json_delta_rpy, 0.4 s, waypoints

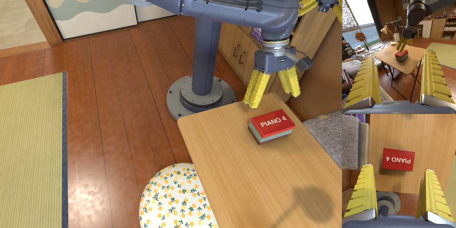R 679 -280 824, 39 -8 -92, -20 -98 0, 110. L 557 10 945, 48 -87 -7, -88 -48 -4, 110. Camera 912 -732 1319, -55 28 -79, 49 87 -4

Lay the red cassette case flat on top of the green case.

{"right": {"position": {"x": -32.9, "y": 3.2, "z": 24.0}, "rotation": {"roll": 0.2, "pitch": 0.6, "yaw": 0.0}}, "left": {"position": {"x": -0.1, "y": -0.2, "z": 0.0}}}
